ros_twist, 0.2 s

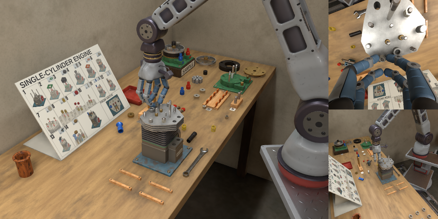R 740 -250 188, 2 2 -100, 75 66 3, 14, tips 18 -16 145, 18 14 146, -18 8 143, -18 -8 143. Base. Camera 752 756 761, -4 -85 -52, -100 5 0

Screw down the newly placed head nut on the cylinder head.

twist: {linear: {x: 0.024, y: 0.029, z: 0.000}, angular: {x: 0.18, y: -0.14, z: 2.02}}
gripper: {position: 0.013}
thumb: {thumb_x: 0.000, thumb_y: 0.006, thumb_z: 0.006}
index: {index_x: 0.000, index_y: 0.007, index_z: 0.001}
middle: {middle_x: 0.000, middle_y: 0.014, middle_z: 0.005}
ring: {ring_x: 0.000, ring_y: -0.019, ring_z: 0.005}
cmd_vel: {linear: {x: 0.000, y: 0.000}, angular: {z: 0.00}}
